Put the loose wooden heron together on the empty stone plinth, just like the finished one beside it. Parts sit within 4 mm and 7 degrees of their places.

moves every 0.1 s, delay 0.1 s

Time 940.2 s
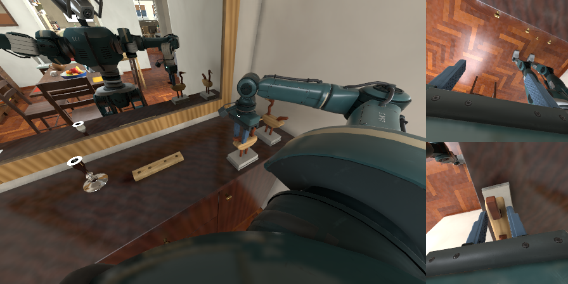C542 R527597359500600499446501584036e593542324 L360565198499600500576501565110e404527256 E459542

R499474500
R500463501
R501458501
R500453500
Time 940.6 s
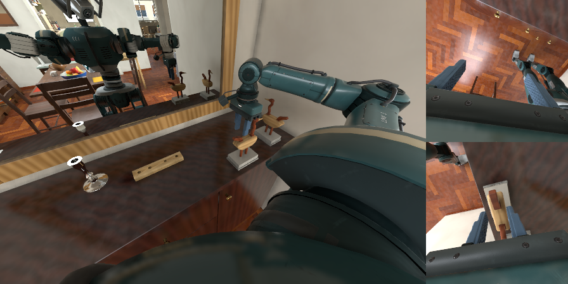C542 R526584359500600499446501584036e592541324 L360565198499600500576501565110e404527256 E459542

R500448500
R500457500
R500474500
R501484500501500500500e496495503
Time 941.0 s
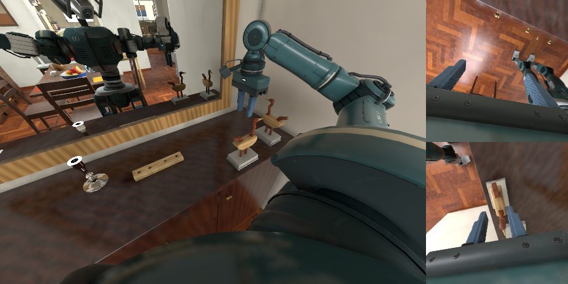C542 R526565359499600499446501584036e588541328 L360565198499600500576501565110e404527256 E459542

R500486501e498490501
R500487500e499488501
R500492500e499493500
Re500498500
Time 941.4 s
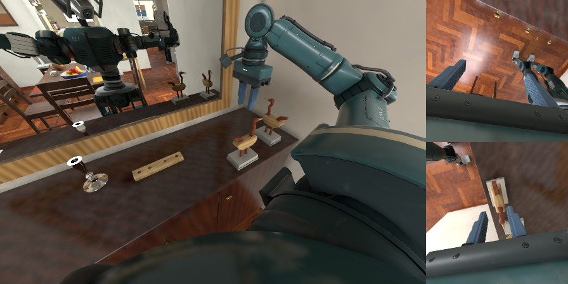C542 R527559359499600500446500584036e587537329 L360565198499600500576501565110e404527256 E459542

hold
hold
hold
hold
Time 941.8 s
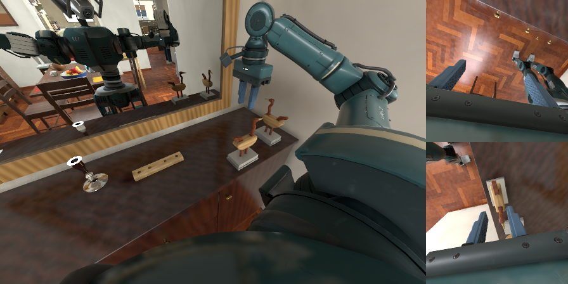C542 R527559359499600500446500584036e587537329 L360565198499600500576501565110e404527256 E459542

hold
hold
hold
hold
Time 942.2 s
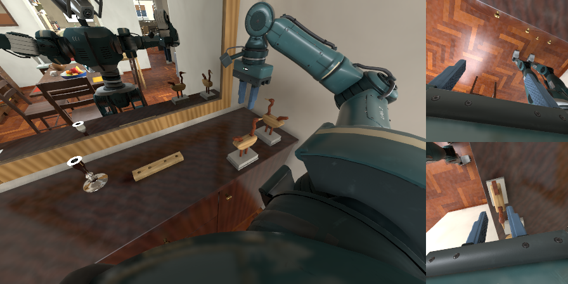C542 R527559359499600500446500584036e587537329 L360565198499600500576501565110e404527256 E459542

done
